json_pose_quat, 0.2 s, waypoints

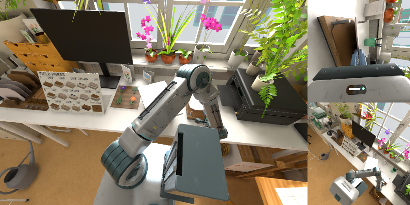R -331 -424 96, 7 -90 -44, 3 -44 90, 2. Base. Head -80 53. Camera -64 77 773, 10 -60 -80, -99 -17 0
{"arm": {"position": [-0.331, -0.424, 0.096], "rotation": [0.529, 0.848, 0.030, 0.020], "gripper": 0.002}, "base": [0.000, 0.000, 0.000], "head": [-1.400, 0.919]}

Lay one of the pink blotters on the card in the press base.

{"arm": {"position": [-0.332, -0.425, 0.096], "rotation": [0.528, 0.849, 0.027, 0.017], "gripper": 0.040}, "base": [-0.001, 0.000, 0.000], "head": [-1.396, 0.919]}
